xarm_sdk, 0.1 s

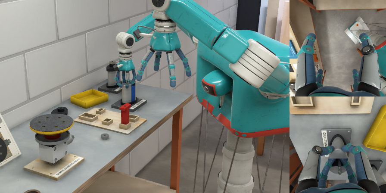R 338 -511 113, 0 0 -100, 1 -100 0, 25, tips 0 -20 123, 22 0 123, 0 18 122, -18 0 122. L 417 276 419, 0 0 -100, 0 -100 0, 126, tips 0 73 123, 73 0 123, 0 -73 123, -73 0 123. Base. Camera 796 1379 801, -26 -90 -36, -96 28 1
right.set_servo_cartesian([337.9, -510.8, 113.3, 180.0, 0.2, 0.7])
right.set_gripper_position(169)
right.move_thumb(0.0, -20.4, 122.9)
right.move_index(21.7, 0.0, 122.6)
right.move_middle(0.0, 18.0, 121.8)
right.move_ring(-18.4, 0.0, 121.7)
left.set_servo_cartesian([417.3, 275.9, 418.8, 180.0, 0.1, 0.0])
left.set_gripper_position(850)
left.move_thumb(0.0, 72.7, 123.1)
left.move_index(72.8, 0.0, 123.1)
left.move_middle(0.0, -72.8, 123.1)
left.move_ring(-72.8, 0.0, 123.1)
base.move(0.0, 0.0, 0.0)

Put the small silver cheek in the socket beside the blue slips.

right.set_servo_cartesian([337.6, -511.0, 113.6, 180.0, 0.1, 0.7])
right.set_gripper_position(135)
right.move_thumb(0.0, -21.4, 122.9)
right.move_index(22.7, 0.0, 122.6)
right.move_middle(0.0, 19.0, 121.8)
right.move_ring(-19.4, 0.0, 121.7)
left.set_servo_cartesian([417.4, 275.9, 418.7, 180.0, 0.0, 0.0])
base.move(-0.1, 0.0, 0.0)
